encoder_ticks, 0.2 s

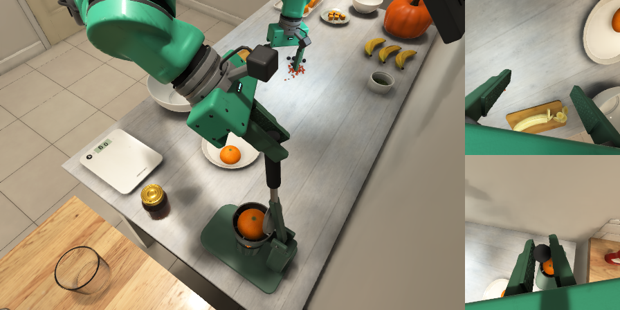R joints 36 7 46 61 61 -94 162, 607 -522 1250, 74 11 -66, 21 -97 7, 23. L joints -23 23 -6 79 147 115 -67, 478 9 973, -1 -10 -100, -79 -61 7, 104. Torso joints 530. Base. Camera 627 -767 1564, -21 54 -82, 92 39 2
2459,2133,2573,2746,2736,982,3890,23,1786,2304,1974,2949,3725,3351,1291,104,530,0,0,2048

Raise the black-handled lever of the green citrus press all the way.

2447,2313,2477,2607,2753,1037,3878,20,1786,2304,1977,2947,3725,3353,1290,104,529,0,0,2048
